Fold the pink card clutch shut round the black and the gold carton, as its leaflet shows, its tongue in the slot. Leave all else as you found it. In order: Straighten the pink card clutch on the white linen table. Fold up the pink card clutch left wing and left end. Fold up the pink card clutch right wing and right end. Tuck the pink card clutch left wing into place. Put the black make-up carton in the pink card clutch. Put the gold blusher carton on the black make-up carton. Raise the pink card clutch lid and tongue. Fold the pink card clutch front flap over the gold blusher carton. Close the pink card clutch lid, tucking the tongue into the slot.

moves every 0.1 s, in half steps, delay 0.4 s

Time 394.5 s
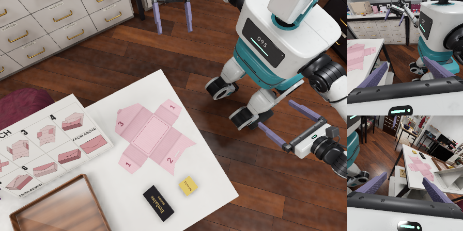C573 R494705403514544411410468470128e522731496 L583700312455551573582492557128e672710280

hold
R500496500 L500496500
R500488500e500488500 L500488500e500488500
R500476500e502474499 L500476500e500476500
R500464500e502464499 L500464500e501464502
R500456500e498456501 L500456500e500456500
R500446500e494450502 L500448500e500450496
R500450500e496452500 L500450500e499454498
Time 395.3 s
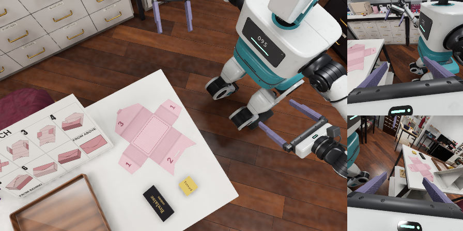C573 R494703403514544411410468470128e522730496 L583698312455551573582492557128e672708280

R500456500e500456500 L500454500e500456500
R500460500e502458499 L500458500e500458500
R500458500e500458500 L500458500e500458500
R500458500e500460500 L500460500e500458500
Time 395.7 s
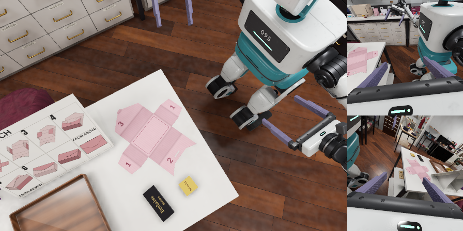C573 R494692403514545411410468470128e522720496 L583688312455551573582492557128e672699280

R500458500e500460500 L500460500e500458500
R500460500e500460500 L500460500e500460500
R500460500e500460500 L500460500e500460500
R500462500e502462499 L500462500e500462500
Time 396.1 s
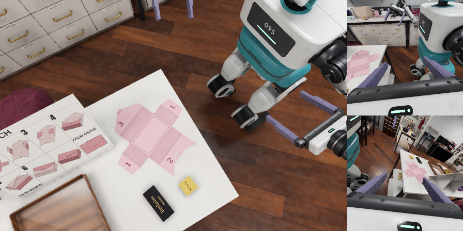C573 R494683403514545412410468470128e522711496 L583678312455551573582492557128e672689280

R500460500e500460500 L500458500e500460500
R500460500e500460500 L500460500e500460500
R500462500e500460500 L500462500e500462500
R500464500e502464499 L500466500e501464502
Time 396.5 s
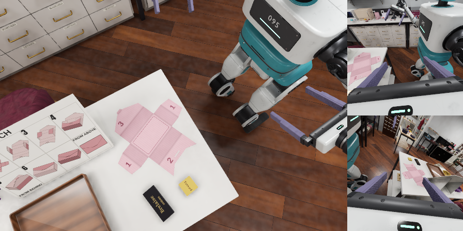C573 R494674403514544411410468470128e521702496 L583670312455551573582492557128e672680280

R500472500e506470498 L500472500e502470503
R500484500e506480498 L500482500e500480504
hold
hold
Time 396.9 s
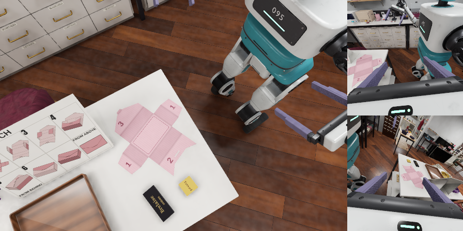C573 R494666403514545411410468470128e521693496 L583661312455551573582492557128e672672280

R500498500
L500498500
hold
B502500499
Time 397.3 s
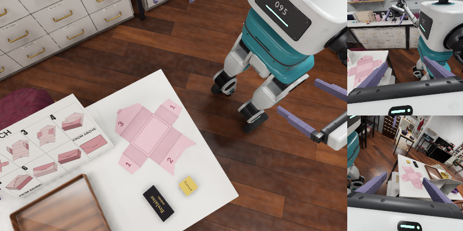C573 R494663403514545411410468470128e523689496 L583658312455551573582492557128e672667280

B511500496
B525500492
B540500487
B551499484
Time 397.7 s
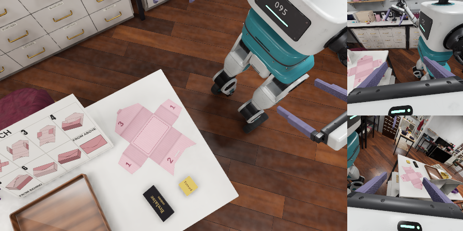C573 R494662403513544411410468470128e522689496 L583658312455551573582492557128e672667280

B557499482
B558499481
B555499482
B548499484
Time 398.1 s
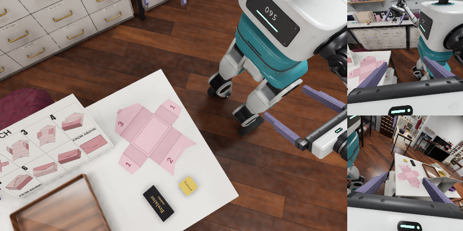C573 R481662398510544411409468474128e513689490 L567658304457551574584492554128e655667269

B537499487
B523500492
B509500497
hold
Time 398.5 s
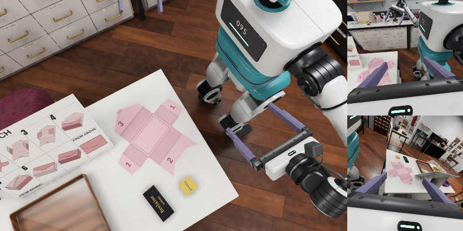C573 R463663392506545411408468478128e501689483 L544658294461551577586492550128e634667256

hold
hold
hold
hold
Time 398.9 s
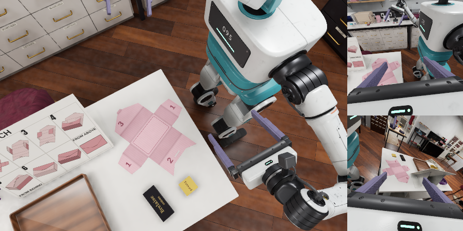C573 R456662390504544411408468480128e494689480 L535658290463551577588492548128e620667249

hold
R498510478503506498500 L496510493500500500460
R496520453504510495500 L490520485500498500460
R497528431507516493500 L485528476498496501460
R494534419509520492500 L482534471
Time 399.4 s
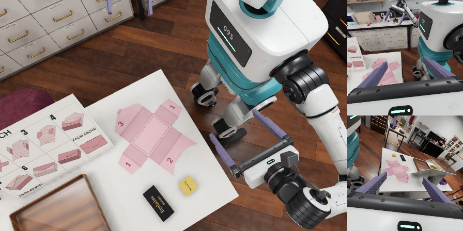C573 R456662391504544411408468480128e494689480 L535658290463551577587492548128e621667250

R494536412508522490500 L480540468498496501460
R494536412508520490500 L479542466498496501460
R496528427507516493500 L482536471498496501460
R497522447504514495500e466428498 L486528478498496501460
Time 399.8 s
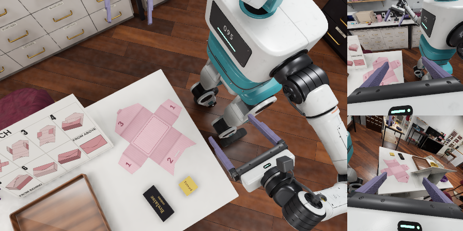C573 R455667379498549413405472487128e491683482 L533663287461551576587493549097e621668250

R497518457502512496500e463488476 L488522481498498501472
R496518455503512493500e453542447 L488522481498498501500
R496528437506516491500e437572415 L481532474498496501500
R501538419508520490500 L477542467498496501500
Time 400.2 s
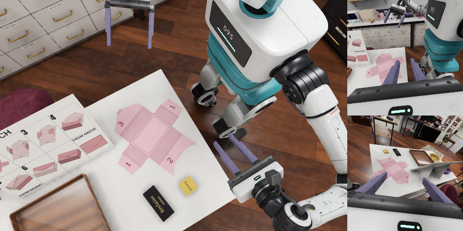C573 R454675362490555417402479498128e483665484 L529671280459552575586494551018e621669250

R506542411509522492500 L477546463498496501500
R511544413511522491500 L478546462498496501500e498482494
R519548417511522491500 L478548464498494501500e495476492
R526552422509522492500 L478548464497494502500
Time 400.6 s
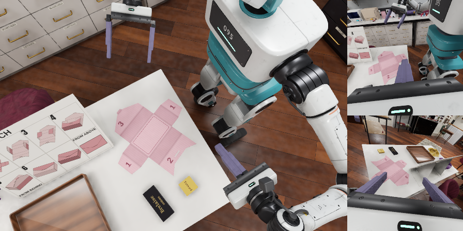C573 R453680350484558420402485508128e470677467 L525677275457552574585495553000e620668250

R535554428508522490500 L478548464
R541556434510522489500 L476548466498496501500
R544560439510522489500 L476550466497494502500
R546564442510522489500 L478552469497494502500
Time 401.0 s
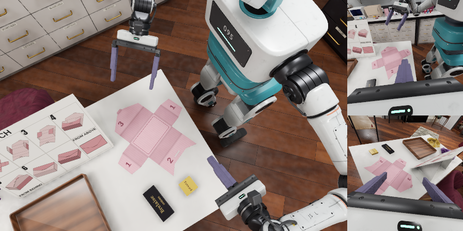C573 R456690331476566428403490523128e462687439 L520688267455552572583496555000e619663248

R541574448511522491500 L481552470498494501500
R532582456511520491500e525522439 L482550471498496501500
R522586467508520490500e513508461 L484546475498496501500
R511586476508520490500e507502477 L487540480498496501500
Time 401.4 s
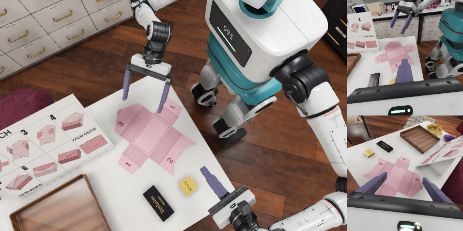C573 R465703317470572438408496539128e464694417 L515699260452553570582498558000e614667247

R503572486506516491500e503498486 L490532485
R498554494506510494500e496492493 L493524488498498501500
R497530499e494492499 L496512493
Re497498502 L497504499
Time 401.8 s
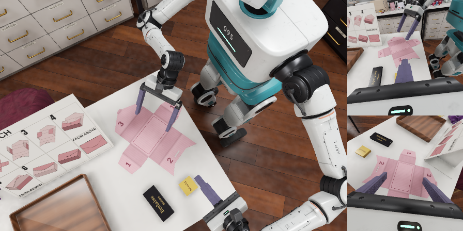C573 R471721308466579449415499553128e468697406 L512709254449553568580499560000e610674247

R501500502499500498500
L500500500
R500500500500500500500
hold
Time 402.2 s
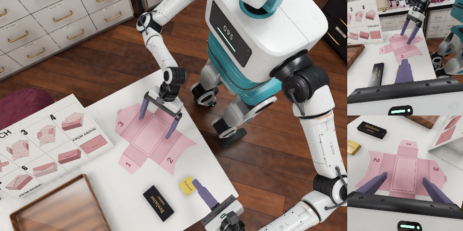C573 R471731306466582454419499559128e467696405 L510713252448553567579500561000e608676248

hold
R501512497
R501526497
R501530497
R499524498
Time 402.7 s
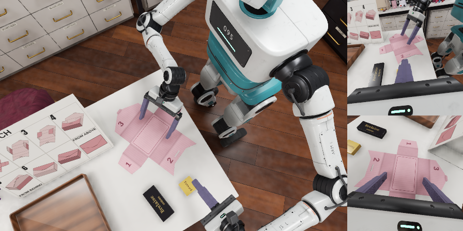C573 R471731307466582454419500559128e467696405 L510713252448553567579500561000e608677247

R500512500500498500500
R501508502500494500500
R502508503502488499500
R504508507502484499500 L498502501499500498500
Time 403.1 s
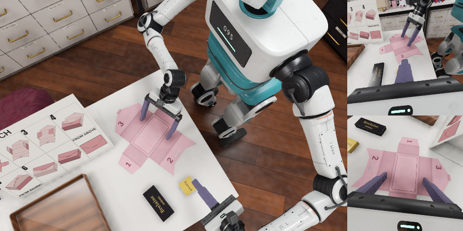C573 R471736306466582454419500559128e468697406 L510713252448553567579500561000e608677247

R504508510502480499500 L500506507491500494500
R504508510502474499500 L500508514484500489500
R504508510502470499500 L499510517481500486500
R504508510502468499500 L498512515481500486500
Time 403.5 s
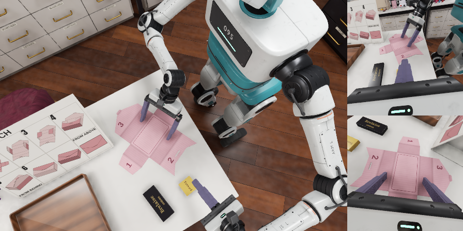C573 R471736306468581452417500556128e468697407 L510713252448553567579500561000e608677247

R504508510502468499500 L499512517481500486500
R504508510502468499500 L501510516480500484500
R504508510502468499500 L501512516480500484500
R505508508502468499500 L499512517481500486500
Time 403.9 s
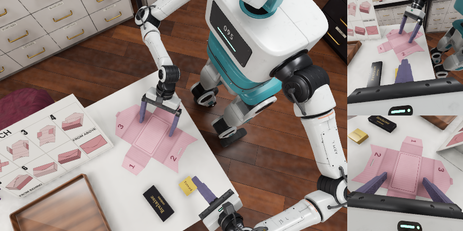C573 R472736307476582447409500540128e465695413 L510715255452563562579500561000e610673247

R505508508502468499500 L499510517481500486500
R505508508502468499500 L501510516481500486500
R504508507502468499500 L501510516481500486500
R504508507502468499500 L501510516481500486500
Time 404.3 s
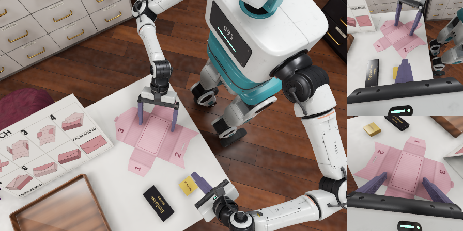C573 R473736309489581443402500519128e462692420 L510717259461576551579500561000e609671246

R504508507502468499500 L500512514481500486500
R503508505502468499500 L500514514481500486500
R505508504503468501500 L499514513482500483500
R505508504503468501500 L500516512482500483500
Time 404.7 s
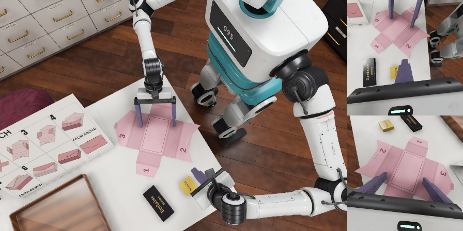C573 R474736310504581442400500493128e459687423 L511720263470588538579500561000e604672244

R506508506500468500500 L499518510481500486500
R506508506500468500500 L501518509481500486500
R505508504500470500500 L502520506481500486500
R505508504503470501500 L500522504481500486500
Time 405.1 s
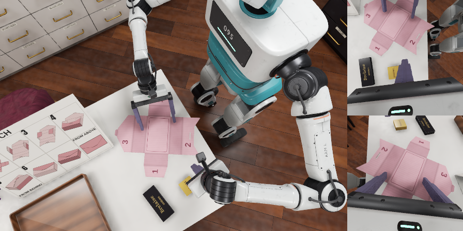C573 R475736311517582445405500470128e458684422 L511723266481595525579500561000e595676244

R505508504503474501500 L499522503480500484500e456508502
R504508502501480502500 L498520501480500484500e452496499
R502508503501486502500 L499520498481500486500e458490498
L502520499483500487500e464492499
